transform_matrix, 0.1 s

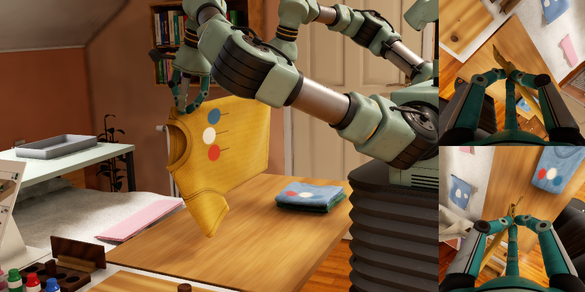R 520 -40 397, 35 -1 -94, -94 0 -35, 6, tips 0 -7 146, 9 8 147, -10 8 147. L 518 338 397, 35 0 -94, 94 0 35, 7, tips 0 7 145, 10 -9 147, -10 -9 147. Base. Camera -312 1234 558, 62 -76 -21, -78 -62 -5
right matrix: -0.001 -0.938 0.347 0.520 -1.000 -0.001 -0.006 -0.040 0.006 -0.347 -0.938 0.397; gripper: 0.006; thumb: 0.000 -0.007 0.146; index: 0.009 0.008 0.147; middle: -0.010 0.008 0.147
left matrix: -0.004 0.937 0.349 0.518 1.000 0.005 -0.001 0.338 -0.003 0.349 -0.937 0.397; gripper: 0.007; thumb: 0.000 0.007 0.145; index: 0.010 -0.009 0.147; middle: -0.010 -0.009 0.147
base: 0.000 0.000 0.000

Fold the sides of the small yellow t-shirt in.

right matrix: -0.001 -0.938 0.348 0.520 -1.000 -0.001 -0.005 -0.040 0.005 -0.348 -0.938 0.397; gripper: 0.000; thumb: 0.000 -0.001 0.142; index: 0.011 0.006 0.147; middle: -0.011 0.006 0.147
left matrix: -0.004 0.937 0.348 0.519 1.000 0.004 0.000 0.338 -0.002 0.348 -0.937 0.397; gripper: 0.000; thumb: 0.000 0.002 0.143; index: 0.010 -0.006 0.147; middle: -0.010 -0.006 0.147
base: 0.000 -0.002 0.088
